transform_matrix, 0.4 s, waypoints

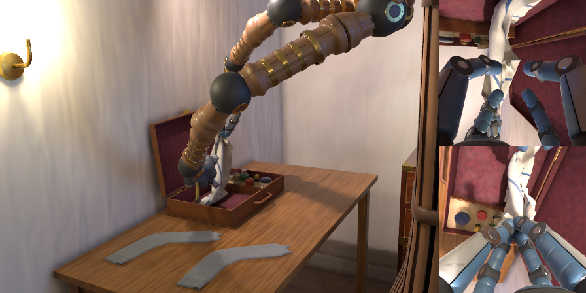R 709 -134 1069, 15 9 -98, 83 -55 8, 0, tips 0 -6 181, 11 0 183, -1 13 180, -10 3 181. L 741 20 940, 26 -89 -37, 60 45 -66, 52, tips 0 36 179, 35 0 179, 0 -36 178, -35 0 179. Base. Camera -35 1590 1484, 40 -88 -25, -92 -40 -5
right matrix: 0.535 0.832 0.150 0.709 0.831 -0.550 0.085 -0.134 0.154 0.079 -0.985 1.069; gripper: 0.000; thumb: 0.000 -0.006 0.181; index: 0.011 0.000 0.183; middle: -0.001 0.013 0.180; ring: -0.010 0.003 0.181
left matrix: -0.755 0.601 0.262 0.741 0.052 0.454 -0.890 0.020 -0.653 -0.658 -0.374 0.940; gripper: 0.052; thumb: 0.000 0.036 0.179; index: 0.035 0.000 0.179; middle: 0.000 -0.036 0.178; ring: -0.035 0.000 0.179
base: 0.000 0.000 0.000

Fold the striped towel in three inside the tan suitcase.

right matrix: 0.526 0.838 0.147 0.709 0.837 -0.540 0.084 -0.134 0.150 0.079 -0.985 1.070; thumb: 0.000 0.024 0.162; index: -0.033 0.000 0.150; middle: 0.000 -0.025 0.151; ring: 0.031 0.000 0.149
left matrix: -0.754 0.602 0.261 0.741 0.056 0.455 -0.889 0.020 -0.654 -0.656 -0.377 0.941; middle: 0.000 -0.036 0.179; ring: -0.036 0.000 0.180
base: 0.000 0.000 0.001
